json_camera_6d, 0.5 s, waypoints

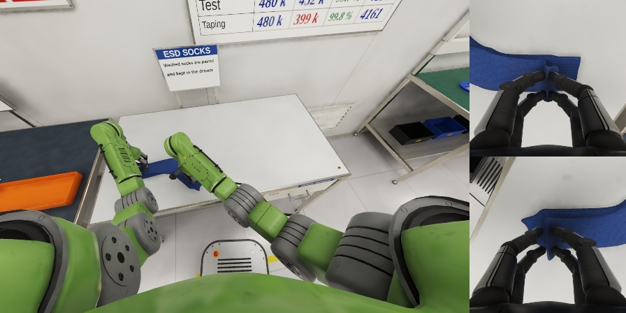R -200 98 766, 0 55 83, -80 -50 33, 12, tips 18 -14 150, 18 13 148, -18 14 149, -18 -11 149. L -474 51 794, 0 55 83, -95 25 -17, 1, tips 18 6 146, 18 -11 147, -18 -8 146, -18 8 146. Base. Camera 1541, 0 -55 -83
{"right": {"position": [-0.200, 0.098, 0.766], "rotation": [-0.604, 0.664, -0.441, -0.797, -0.505, 0.332], "gripper": 0.012, "thumb": [0.018, -0.014, 0.150], "index": [0.018, 0.013, 0.148], "middle": [-0.018, 0.014, 0.149], "ring": [-0.018, -0.011, 0.149]}, "left": {"position": [-0.474, 0.051, 0.794], "rotation": [0.306, 0.794, -0.526, -0.952, 0.255, -0.169], "gripper": 0.001, "thumb": [0.018, 0.006, 0.146], "index": [0.018, -0.011, 0.147], "middle": [-0.018, -0.008, 0.146], "ring": [-0.018, 0.008, 0.146]}, "base": [0.000, 0.000, 0.000]}

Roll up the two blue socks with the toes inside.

{"right": {"position": [-0.193, 0.102, 0.763], "rotation": [-0.615, 0.655, -0.439, -0.788, -0.514, 0.339], "gripper": 0.126, "thumb": [0.018, -0.073, 0.147], "index": [0.018, 0.072, 0.147], "middle": [-0.018, 0.072, 0.147], "ring": [-0.018, -0.071, 0.146]}, "left": {"position": [-0.476, 0.053, 0.791], "rotation": [0.297, 0.801, -0.519, -0.955, 0.245, -0.169], "gripper": 0.031, "thumb": [0.018, 0.024, 0.147], "index": [0.018, -0.023, 0.147], "middle": [-0.018, -0.023, 0.147], "ring": [-0.018, 0.024, 0.147]}, "base": [0.000, 0.000, 0.000]}
